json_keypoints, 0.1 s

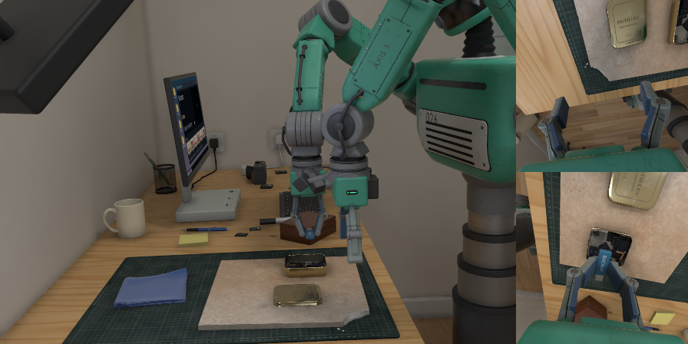R 434 24 102, 0 0 -100, 98 -20 0, 18. L 414 242 137, 0 0 -100, -19 -98 0, 103. Base. Camera 681 1089 469, -13 -97 -21, -99 15 -6
{"right": {"points": [433.6, 24.3, 221.9, 415.0, 27.8, 101.8, 452.4, 20.1, 101.9]}, "left": {"points": [412.9, 242.6, 256.7, 402.1, 181.9, 136.8, 425.0, 302.9, 136.7]}, "base": [0.0, 0.0, 0.000]}

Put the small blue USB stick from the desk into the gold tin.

{"right": {"points": [433.7, 25.6, 213.4, 424.1, 27.4, 93.4, 443.6, 23.4, 93.5]}, "left": {"points": [413.0, 241.9, 256.8, 402.1, 181.4, 136.8, 425.0, 302.5, 136.9]}}
